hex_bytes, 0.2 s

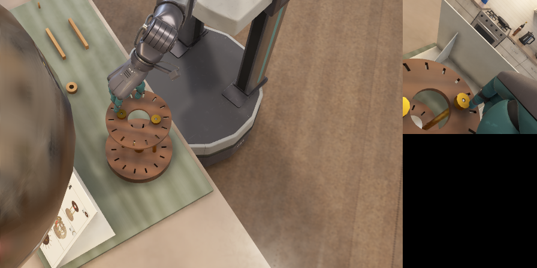R -70 1587 842, -1 100 0, -78 -1 -62, 32, tips 15 13 122, 16 83 123, 6 36 87, -8 31 78, -18 32 70. Base. Camera 2761, 7 90 43, 100 -8 0

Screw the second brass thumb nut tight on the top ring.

8087FF8087FB7FE9E5B1A8008008007FA7F3805800800800800800800800800800800800800
